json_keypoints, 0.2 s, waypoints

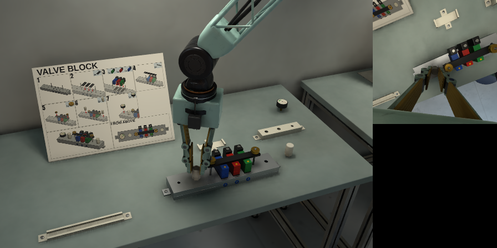R 607 -432 85, 0 0 -100, -85 53 0, 24. Camera 928 338 823, -28 -76 -58, -94 34 1
{"arm": {"points": [607.7, -432.4, 205.4, 626.2, -443.6, 85.3, 588.7, -420.4, 85.4]}}

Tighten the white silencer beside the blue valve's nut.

{"arm": {"points": [607.2, -432.5, 205.3, 615.3, -437.4, 85.3, 598.3, -426.8, 85.4]}}
